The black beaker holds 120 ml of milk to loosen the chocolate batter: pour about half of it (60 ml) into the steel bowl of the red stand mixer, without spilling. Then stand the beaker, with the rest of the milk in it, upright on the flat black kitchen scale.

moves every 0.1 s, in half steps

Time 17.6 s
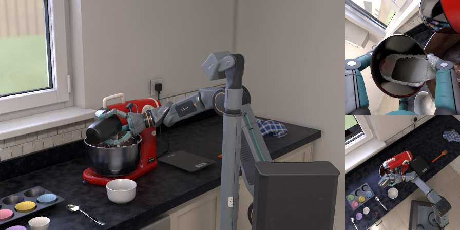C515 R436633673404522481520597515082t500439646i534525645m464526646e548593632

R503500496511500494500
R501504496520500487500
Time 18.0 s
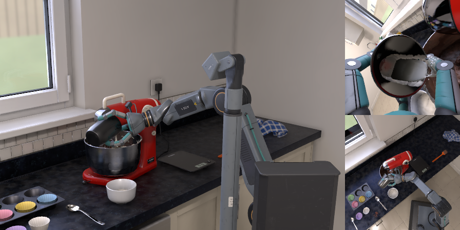C515 R436635672406529483525594523082t500440646i534525645m464526646e549592630

R501496494543500474500
R501492496543500472500
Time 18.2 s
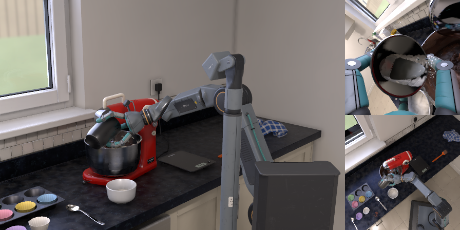C515 R436635672408537486531589533082t500440646i534525645m464526646e549591628

R502490498541500474500
R502488500538502478500
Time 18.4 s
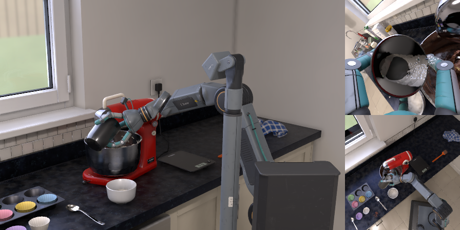C515 R436635672411545491538582543082t500440646i534525645m464526646e550590626

R502488500531502483500
R502490500522502487500
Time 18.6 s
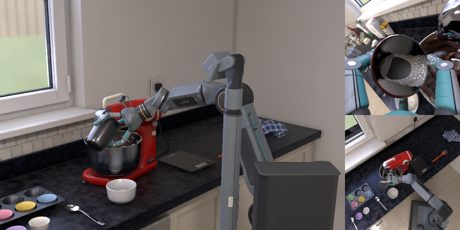C515 R436635672414551496542575551082t500440646i534525645m464526646e550590625

R502492500513500492500
hold
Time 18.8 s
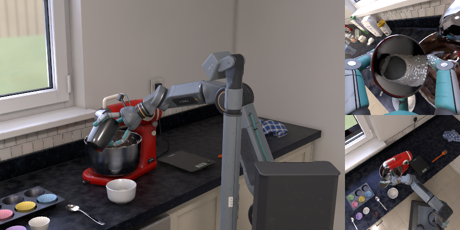C515 R436634672416554499544571554082t500440646i534525645m464526646e550589624

hold
hold
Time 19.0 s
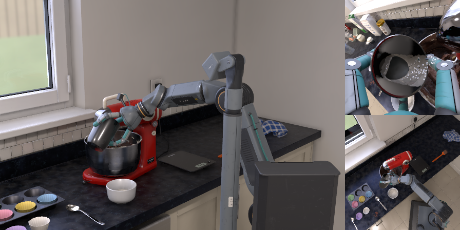C515 R436634672416554499545570555082t500440646i534525645m464526646e550589624

hold
hold
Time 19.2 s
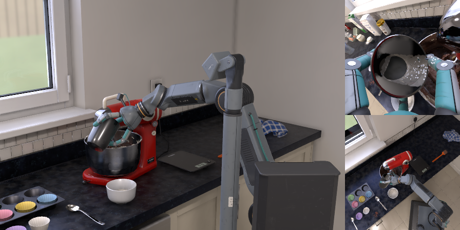C515 R436634672416554499545570555082t500440646i534525645m464526646e550589624

hold
hold
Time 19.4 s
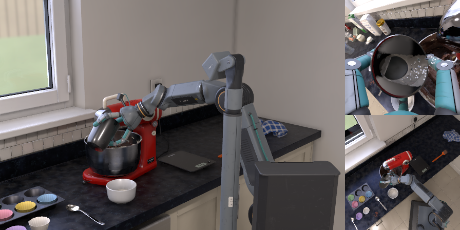C515 R436634672416554499545570555082t500440646i534525645m464526646e550589624

hold
hold
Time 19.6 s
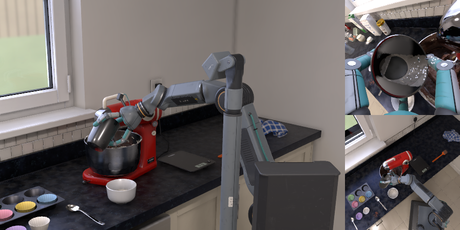C515 R436634672416554499545570555082t500440646i534525645m464526646e550589624

hold
R512492498502500498500
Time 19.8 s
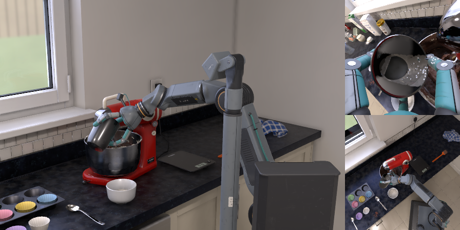C515 R436634672416554499545570555082t500440646i534525645m464526646e550589624

R527488498505502495500
R549478498511502492500
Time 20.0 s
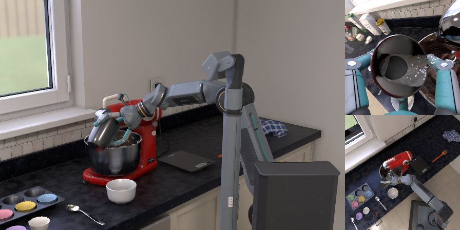C515 R437634672417555500546569556082t500440646i534525645m464526646e551589623

R571470497519504485500
R596462495525504480500
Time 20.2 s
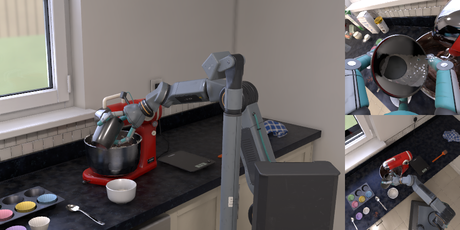C515 R442632672418558503548565558082t500440646i534525645m464526646e554587621

R616454494532506475500
R630454498535506471500
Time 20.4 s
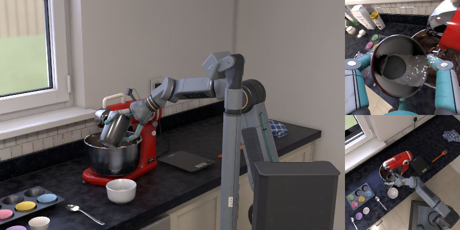C515 R450629671422562509553557563082t500440646i534525645m464526646e560585616

R635458507537508469500
R632472523535508469500
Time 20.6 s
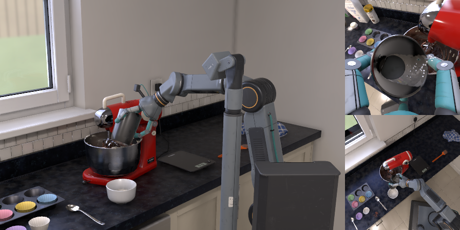C515 R458627672426565515557549566082t500440646i534525645m464526646e567583611

R628490538533508471500
R618510561531510472500
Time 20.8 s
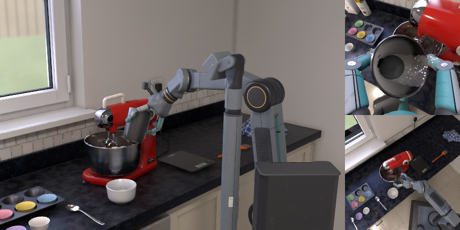C515 R471625674433570525563535570082t500439646i534525645m464526646e572582607

R611526578528512474500
R605540590528512476500
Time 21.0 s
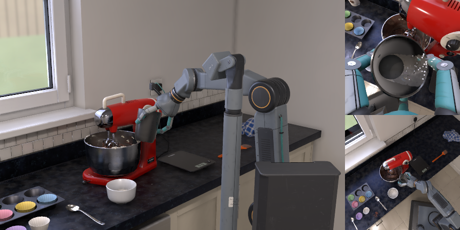C515 R480627680439572532567525570082t500439646i534525645m464526646e574582605

R604546598526512476500
R601550601526512478500i476479491
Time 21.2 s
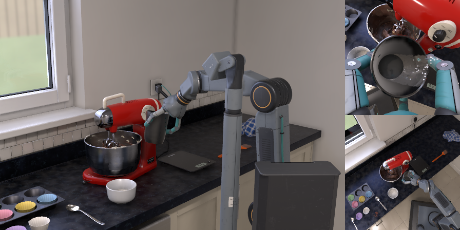C515 R488630688444573540570516570082t500439646i534525645m464526646e575581605

R597552602524512479500
R588554607521512481500
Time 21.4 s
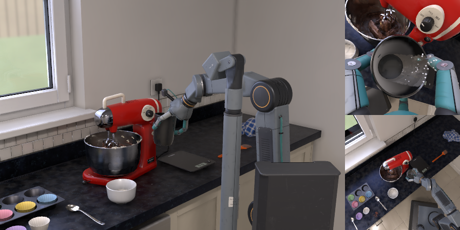C515 R493633694448573544572509569082t500439646i534525645m464526646e575582606

R579558612517510484500
R569562616512510488500
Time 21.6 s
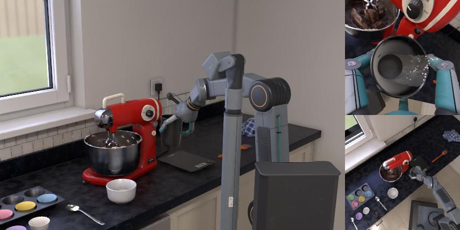C515 R502639705454573551575500566082t500439646i534525645m464526646e574582608

R560564621507510493500
R553566626505510497500
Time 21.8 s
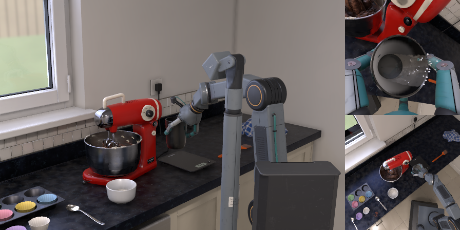C515 R506644714457573554576497565082t500439646i534525645m464526646e572583614

R549566627502508498500
R545568627502508498500
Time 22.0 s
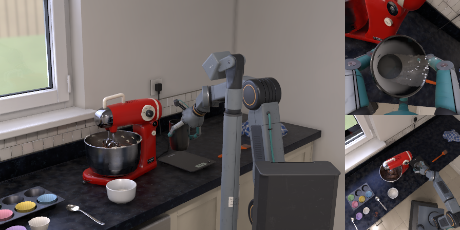C515 R510649724459573555578496563082t500439646i534525645m464526646e570584621

R541568622500508500500
R535570613500508500500
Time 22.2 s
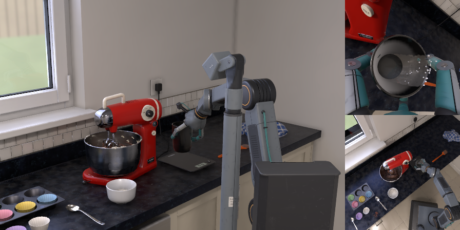C515 R513655734460573556579496561082t500439646i534525645m464526646e568587629

R529568600
R518564578502504500500
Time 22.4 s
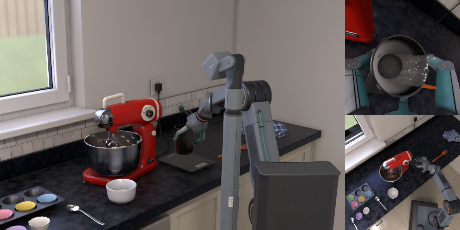C515 R516660742461573556580496560082t500439646i534525645m464526646e566590637

R511554556502504500500
R505542535
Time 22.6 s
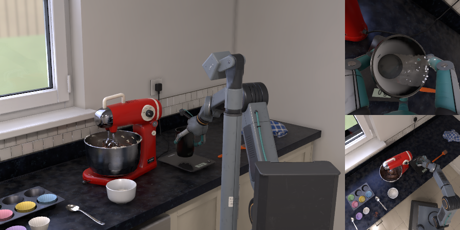C515 R517665748462573557581496559082t500439646i534525645m464526646e565593642

R501528520
hold
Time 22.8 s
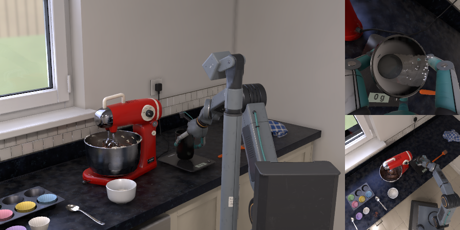C515 R517668750462573557581496559082t500439646i534525645m464526646e565594645

hold
hold
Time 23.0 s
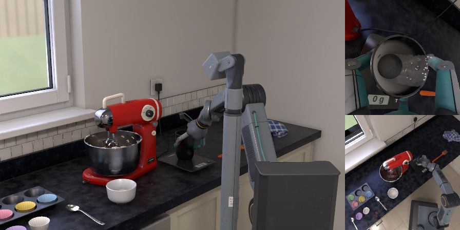C515 R517669751462573558581496558082t500439646i534525645m464526646e564594646

Ri476478491m525480491
hold
